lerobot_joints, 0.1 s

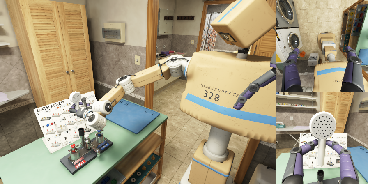R joints 54 51 -66 68 -22 -115 -140, 399 -681 341, -17 -98 -5, -98 17 0, 17, tips 0 -17 144, 0 16 145. L joints 159 -9 -146 72 -49 83 -104, 385 120 592, 1 0 -100, 0 -100 0, 126, tips 0 75 146, 0 -74 147. Torso joints 668. Base. Camera 780 55 759, -72 -57 -40, -62 78 1
{"right_j1.pos": 53.5, "right_j2.pos": 51.1, "right_j3.pos": -66.0, "right_j4.pos": 68.0, "right_j5.pos": -21.8, "right_j6.pos": -114.7, "right_j7.pos": -140.4, "right_grip.pos": 13, "right_thumb_x.pos": 0.0, "right_thumb_y.pos": -17.1, "right_thumb_z.pos": 144.4, "right_index_x.pos": 0.0, "right_index_y.pos": 16.1, "right_index_z.pos": 145.3, "left_j1.pos": 159.2, "left_j2.pos": -8.7, "left_j3.pos": -145.9, "left_j4.pos": 71.6, "left_j5.pos": -48.5, "left_j6.pos": 83.1, "left_j7.pos": -103.7, "left_grip.pos": 100, "left_thumb_x.pos": 0.0, "left_thumb_y.pos": 74.5, "left_thumb_z.pos": 146.0, "left_index_x.pos": 0.0, "left_index_y.pos": -74.1, "left_index_z.pos": 146.5, "t1.pos": 668.1, "forward.pos": 0.0, "left.pos": 0.0, "turn_left.pos": 0.0}

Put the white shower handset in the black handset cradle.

{"right_j1.pos": 52.6, "right_j2.pos": 48.7, "right_j3.pos": -68.5, "right_j4.pos": 62.8, "right_j5.pos": -20.9, "right_j6.pos": -111.7, "right_j7.pos": -137.5, "right_grip.pos": 1, "right_thumb_x.pos": 0.0, "right_thumb_y.pos": 5.6, "right_thumb_z.pos": 133.5, "right_index_x.pos": 0.0, "right_index_y.pos": -15.2, "right_index_z.pos": 129.1, "left_j1.pos": 159.3, "left_j2.pos": -8.7, "left_j3.pos": -145.8, "left_j4.pos": 71.6, "left_j5.pos": -48.6, "left_j6.pos": 83.1, "left_j7.pos": -103.7, "left_grip.pos": 100, "left_thumb_x.pos": 0.0, "left_thumb_y.pos": 74.5, "left_thumb_z.pos": 146.0, "left_index_x.pos": 0.0, "left_index_y.pos": -74.1, "left_index_z.pos": 146.5, "t1.pos": 668.1, "forward.pos": 0.2, "left.pos": 0.3, "turn_left.pos": 0.0}
